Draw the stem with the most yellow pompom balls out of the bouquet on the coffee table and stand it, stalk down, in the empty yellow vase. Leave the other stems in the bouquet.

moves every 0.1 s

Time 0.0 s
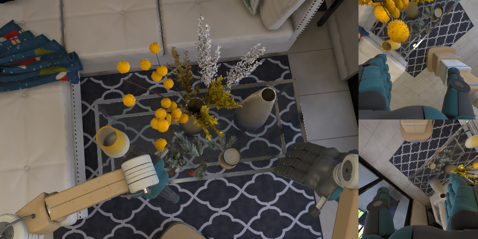C578 R594746260501600499422501562156t500404681i543593684m514593684r486593684l457593684e579703189 L475771263500600501579501439156t500597680i543407683m514407683r486407683l457407683e399716230

R500501508 L498502502
L500502502498500499500
L500503501497499499500
L499504500494498497500
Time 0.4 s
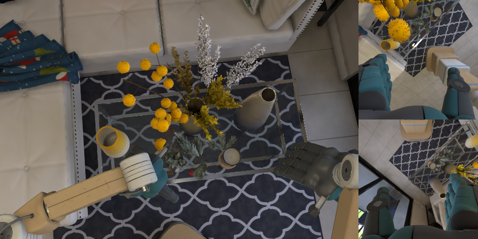C578 R593746261501600499422501562156t500404681i543593684m514593684r486593684l457593684e579703189 L475771262501600499580498439156t500597680i543407683m514407683r486407683l457407683e399715230

L498504498490498496500
L498504496486496494500
L499505495483494491500
L498507495481491488500
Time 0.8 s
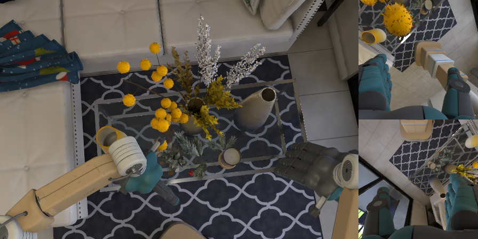C578 R593746261501600499422501562156t500404681i543593684m514593684r486593684l457593684e579703189 L474772259513597478582476448156t500597680i543407683m514407683r486407683l457407683e397711230

L499509497479488486500
L499510499478485485500
L500511501479483484500
L500512502480482484500
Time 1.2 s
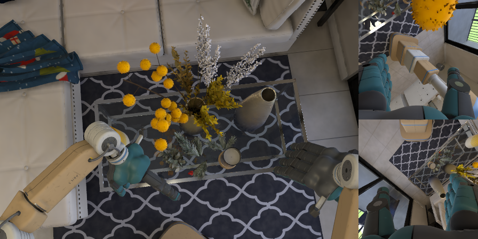C578 R593746261501600500422501562156t500404681i543593684m514593684r486593684l457593684e579703189 L475775256543579455581445480156t500597680i543407683m514407683r486407683l457407683e395714226

L500513503481482483500
L500514504481481482500
L500514504483481482500t500499500i500501500m500501500r500501500l500501500
L499515505484481481500t500496500
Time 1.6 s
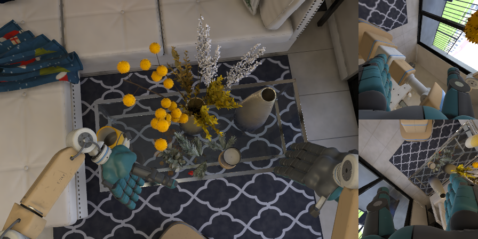C578 R593746261501600500422501562156t500404681i543593684m514593684r486593684l457593684e579703189 L476779255571552452565426515156t500596680i543407684m514407684r486407684l457407684e395725219

L500515505484481481500t500492503i500503501m500503501r500503501l500503501
L500516505484480481500t500498500i500502500m500502500r500502500l500502500
L501515506485480481500t500496499i500505500m500505500r500505500l500505500
L501514507485480480500t500492499i500510500m500510500r500510500l500510500
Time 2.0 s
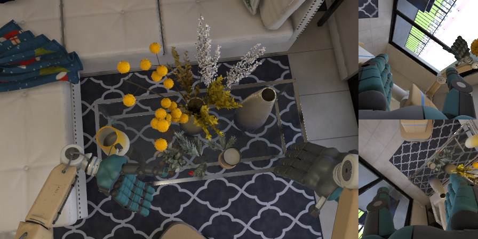C578 R593746261501600500422501562156t500404681i543593684m514593684r486593684l457593684e579703189 L477784256595513472527419552153t500591681i543411684m514411684r486411684l457411684e398739209

L501514507486480479500t500496500i500501500m500501500r500501500l500501500
L501513509486480479500t500491503i500503501m500503501r500503501l500503501
L503512512486480479500t500499499i500502499m500502499r500502499l500502499
L505511514487481478500t500494498i500510499m500510499r500510499l500510499
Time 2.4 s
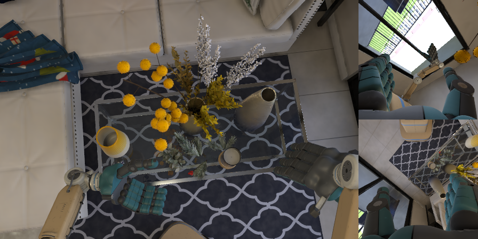C578 R593746261501600500422501562156t500404681i543593684m514593684r486593684l457593684e579703189 L478786260598478502483431570142t500584682i543417684m514417684r486417684l457417684e405753199

L506511516487481478500t500493498i500510499m500510499r500510499l500510499
L508510518487482477500t500491499i500511500m500511500r500511500l500511500
L509508520487482476500t500489500i500512500m500512500r500512500l500512500
L510505523488483475500t500489500i500512500m500512500r500512500l500512500
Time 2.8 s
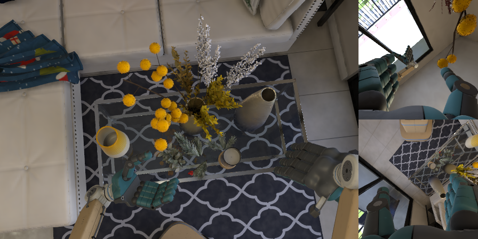C578 R593746261501600500422501562156t500404681i543593684m514593684r486593684l457593684e579702189 L481788267579449533443458570119t500575681i543430684m514430684r486430684l457430684e419765193

L510502526488484474500t500489500i500511500m500511500r500511500l500511500
L511497529490486473500t500490500i500505500m500505500r500505500l500505500
L511492530491487472500t500496500i500504500m500504500r500504500l500504500
L511488530493489473500t500496500
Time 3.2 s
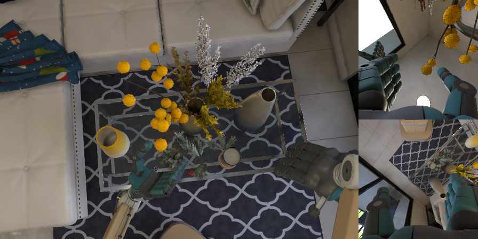C578 R593746261501600500422501562156t500404681i543593684m514593684r486593684l457593684e579702189 L485783279545430555420496560103t500566681i543438684m514438684r486438684l457438684e437772192

L510484528495491474500t500496500
R500501508 L509482528497492476500t500490500i500505500m500505500r500505500l500505500
L508482527499494478500t500499500i500501500m500501500r500501500l500501500
L507482525500495480500t500494500i500503500m500503500r500503500l500503500
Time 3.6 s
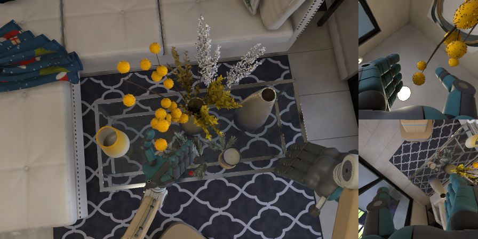C578 R593746261501600500422501562156t500404681i543593684m514593684r486593684l457593684e579702189 L488774290512421560418526551095t500561681i543441684m514441684r486441684l457441684e451774197

L506483523500496484500t500502500i500499500m500499500r500499500l500499500
L504487517501498489500
L503492512501499493500
L502498507500500496500i500499500m500499500r500499500l500499500
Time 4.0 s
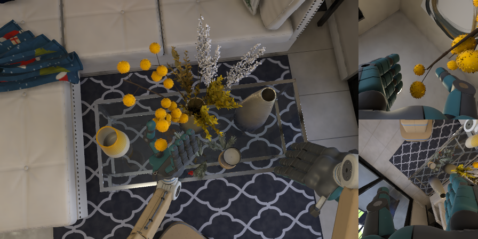C578 R593746261501600499422501562156t500404681i543593684m514593684r486593684l457593684e579703189 L488768296498420559421538548096t500562681i543440684m514440684r486440684l457440684e457774202

hold
hold
hold
L501504503500500500500i500501500m500501500r500501500l500501500
L499500503t500496500i500505500m500505500r500505500l500505500
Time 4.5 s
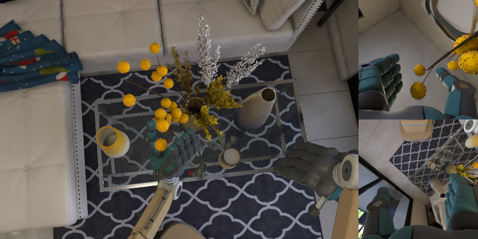C578 R593746261501600499422501562156t500404681i543593684m514593684r486593684l457593684e579703189 L489767296498420559421538548096t500563681i543440684m514440684r486440684l457440684e458774202

L498495503t500493500i500508500m500508500r500508500l500508500
L496490505t500489500i500512500m500512500r500512500l500512500
L496488507t500489500i500512500m500512500r500512500l500512500
L497490509t500489500i500512500m500512500r500512500l500512500
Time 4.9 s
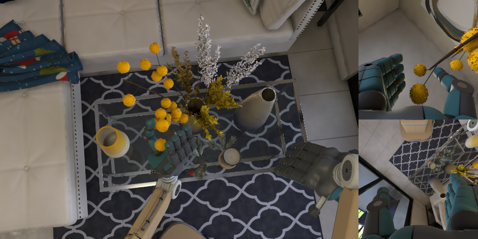C578 R593746261501600499422501562156t500404681i543593684m514593684r486593684l457593684e579703189 L487762296497420559421538548081t500556681i543449684m514449684r486449684l457449684e454774200

L499493509t500489500i500511500m500511500r500511500l500511500
L500498507t500488500i500505500m500505500r500505500l500505500
Lt500495500i500505500m500505500r500505500l500505500
Lt500494500
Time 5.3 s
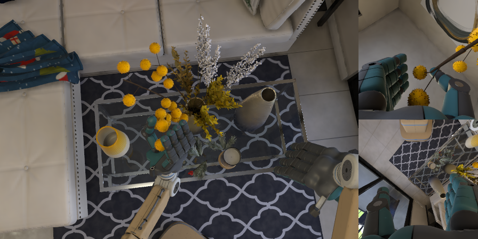C578 R593746261501600499422501562156t500404681i543593684m514593684r486593684l457593684e579702189 L486759299497420559421538548059t500544681i543460684m514460684r486460684l457460684e452773201

Lt500494500i500505500m500505500r500505500l500505500
Li500506500m500506500r500506500l500506500
Lt500494500i500506500m500506500r500506500l500506500
Lt500494500i500506500m500506500r500506500l500506500
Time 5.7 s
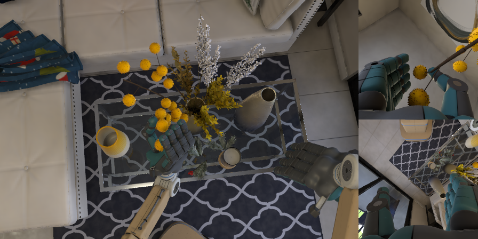C578 R593746261501600499422501562156t500404681i543593684m514593684r486593684l457593684e579703189 L486759298497420559421538548048t500540681i543466684m514466684r486466684l457466684e452773201

Lt500494500i500506500m500506500r500506500l500506500
Lt500494500i500506500m500506500r500506500l500506500
Lt500494500i500506500m500506500r500506500l500506500
Lt500493500i500505500m500505500r500505500l500505500
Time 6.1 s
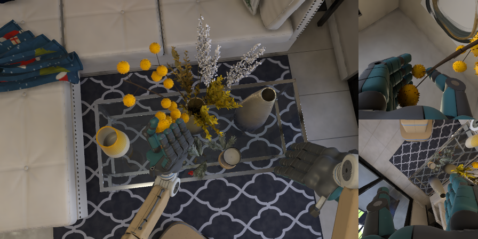C578 R593746261501600499422501562156t500404681i543593684m514593684r486593684l457593684e579703189 L486759298497420559421538548035t500534681i543473684m514473684r486473684l457473684e452773201

Lt500498500i500506500m500501500r500506500l500506500
Li500506500r500506500l500506500
Lt500499499i500506499r500506499l500506499
Li500507499r500507499l500507499
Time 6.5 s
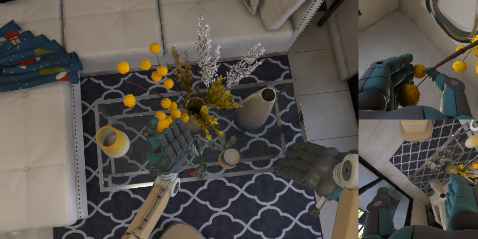C578 R593746261501600499422501562156t500404681i543593684m514593684r486593684l457593684e579703189 L486759298497419559421538548033t500534681i543476684m514476684r486476684l457476684e452773201

hold
hold
Lt500498499i500506499r500506499l500506499
hold
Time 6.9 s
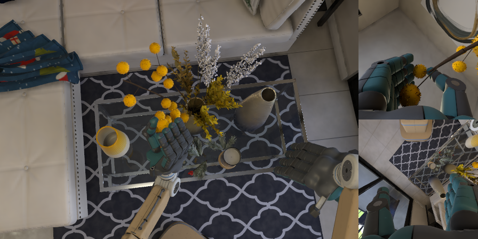C578 R593746261501600499422501562156t500404681i543593684m514593684r486593684l457593684e579703189 L486758298497419559421538548032t500536681i543478684m514478684r486478684l457478684e452773201

L500506503i500506499
L501507504t500498499r500506499l500506499
L501509505
L501508505i500506500
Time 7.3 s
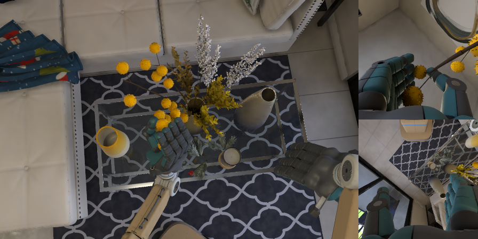C578 R593746261501600500422501562156t500404681i543593684m514593684r486593684l457593684e579702189 L486760299497419559421538548032t500537681i543479684m514479684r486479684l457479684e453773202

Lt500490498i500504499m500504499r500504499l500504499
Lt500481494i500507497m500507497r500507497l500507497
Lt500472490i500511496m500511496r500511496l500511496
Lt500472490r500512496
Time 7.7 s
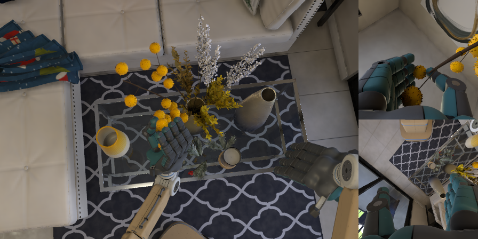C578 R593746261501600499422501562156t500404681i543593684m514593684r486593684l457593684e579702189 L486759299498419559421538548028t500534680i543480683m514480683r486480683l457480683e453773202

L500500502i500511496m500512496l500511496
L499494501t500474491r500512496
L496482498
L493471495t500476492m500511496r500511496
